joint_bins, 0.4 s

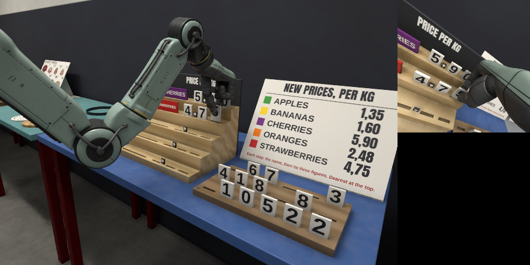R joints 6 32 111 11 -101 -8, 704 -12 187, 11 3 -99, 98 14 11, 0, tips 20 46 148, 22 67 151, 8 53 81, -13 50 72. Torso joints 558. Base. Camera 189 -633 369, 56 77 -31, 81 -58 2

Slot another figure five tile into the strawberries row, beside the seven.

127 123 127 127 135 127 0 128 128 128 128 128 128 128 128 128 128 128 128 128 128 128 128
